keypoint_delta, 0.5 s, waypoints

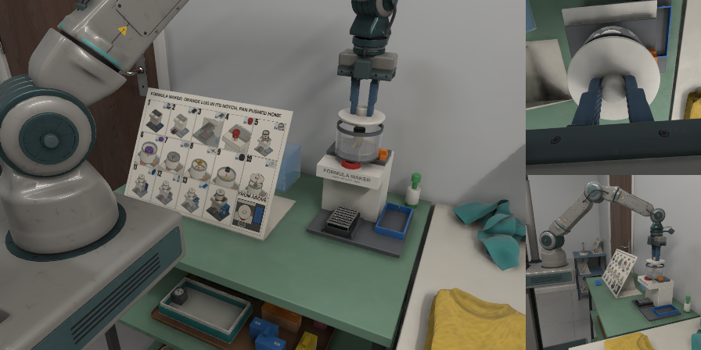R 215 300 862, 0 100 0, 89 0 -45, 24. Base. Camera 582, 0 47 88, 100 0 0

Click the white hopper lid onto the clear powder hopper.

R498504500508500496492500504 B501500501
